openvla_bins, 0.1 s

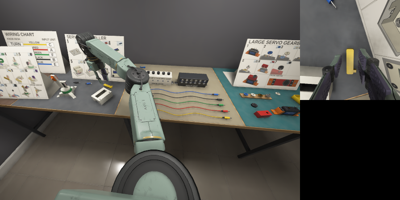R -325 -140 700, 0 67 74, 47 -66 59, 34. Base. Camera 480, 0 -67 -75

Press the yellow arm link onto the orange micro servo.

128 131 131 128 128 128 71 128 128 128
